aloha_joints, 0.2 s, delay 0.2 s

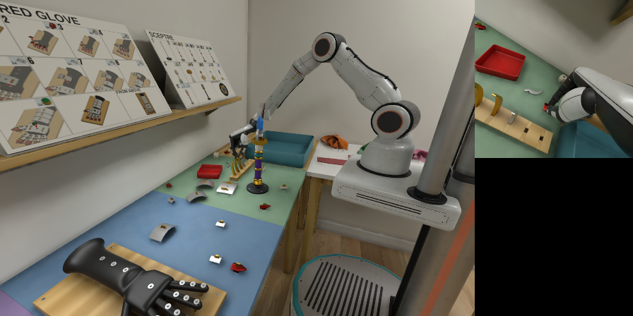R joints 12 43 95 59 25 -87, 743 -39 819, -3 12 -99, 98 22 0, 0, tips 22 57 177, 23 77 178, 9 65 89, -14 61 80, -31 59 72. Torso joints 534. Base. Camera 46 914 1281, 55 -75 -37, -81 -59 0
[0.208, 0.754, 1.654, 1.035, 0.439, -1.517, 0.00, 0.022, 0.057, 0.177, 0.023, 0.077, 0.178, 0.009, 0.065, 0.089, -0.014, 0.061, 0.080, -0.031, 0.059, 0.072, 0.534, 0.000, 0.000, 0.000]

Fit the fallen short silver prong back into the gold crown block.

[0.209, 0.765, 1.652, 1.056, 0.436, -1.538, 0.00, 0.023, 0.068, 0.173, 0.025, 0.067, 0.174, 0.009, 0.064, 0.089, -0.014, 0.061, 0.079, -0.030, 0.059, 0.072, 0.534, 0.000, 0.000, 0.000]
